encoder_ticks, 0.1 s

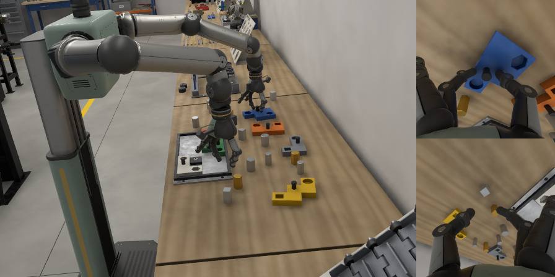R joints 108 52 -120 98 -72 8 -2, 534 -347 154, 0 0 -100, -72 69 0, 40, tips 0 -30 145, 23 102 129, 0 28 146, -23 99 133. L joints 88 26 -125 43 -62 24 -117, 670 369 40, 0 0 -100, 63 -78 0, 34, tips 0 27 145, 23 -102 129, 0 -25 147, -23 -102 129. Torso joints 822. Base. Camera 591 -1497 772, -8 90 -42, 99 5 -9
3274,2644,681,3160,1223,2144,2023,40,0,-30,145,23,102,129,0,28,146,-23,99,133,3044,2343,621,2536,1348,2322,715,34,0,27,145,23,-102,129,0,-25,147,-23,-102,129,822,0,0,2048

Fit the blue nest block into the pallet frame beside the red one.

3274,2644,681,3160,1223,2144,2023,40,0,-29,144,23,102,130,0,28,146,-23,103,129,3044,2342,621,2535,1348,2322,715,25,0,22,145,23,-102,129,0,-20,147,-23,-102,130,822,0,0,2048
